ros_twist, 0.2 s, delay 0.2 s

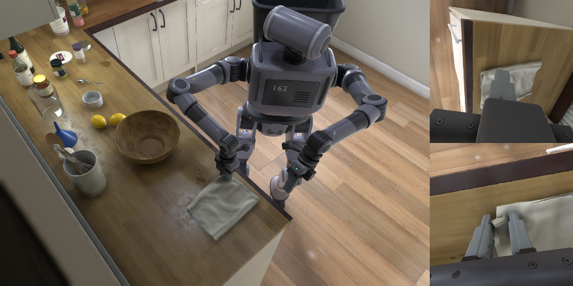R 445 -249 16, 1 0 -100, 70 71 1, 25. L 587 -28 174, 32 -33 -89, 59 -66 46, 0. Camera 1218 -273 1193, -62 -2 -78, -7 100 2

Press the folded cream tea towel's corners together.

right_twist: {linear: {x: 0.015, y: 0.009, z: 0.002}, angular: {x: 0.00, y: 0.00, z: 0.00}}
right_gripper: {position: 0.018}
left_twist: {linear: {x: 0.000, y: 0.000, z: 0.000}, angular: {x: 0.00, y: 0.00, z: 0.00}}
left_gripper: {position: 0.000}
